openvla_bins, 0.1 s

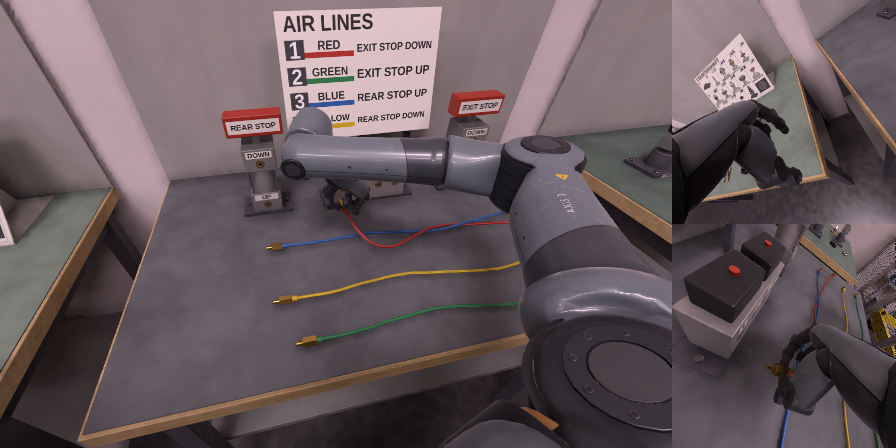R 18 -32 697, -18 70 69, 98 7 19, 4, tips 17 31 107, 25 58 110, 6 45 63, -14 43 57. L -512 186 281, 0 74 67, 47 59 -65, 38, tips 17 -9 123, 27 -84 125, 6 -44 75, -13 -40 67. Base. Head -28 42. Camera 490, 0 -74 -67

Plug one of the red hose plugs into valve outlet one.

130 126 132 129 132 132 0 128 128 128 128 128 128 128 128 128 128 128 128 128 128 128 128 128 128 102 128 128 128 128 128 128 128 128 128 128 128 128 128 128 128 128 128
